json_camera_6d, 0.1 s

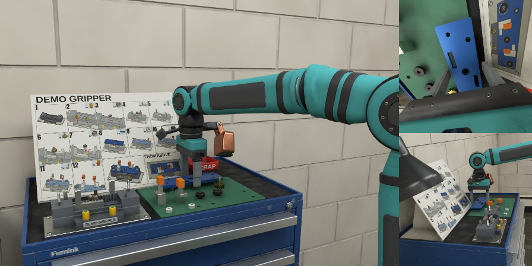R -26 131 981, -1 98 18, -43 -16 89, 74. Camera 323, 1 -98 -18
{"arm": {"position": [-0.026, 0.131, 0.981], "rotation": [-0.902, 0.071, -0.425, -0.431, -0.164, 0.888], "gripper": 0.074}}

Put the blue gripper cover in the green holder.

{"arm": {"position": [-0.026, 0.131, 0.981], "rotation": [-0.902, 0.073, -0.425, -0.431, -0.164, 0.887], "gripper": 0.075}}
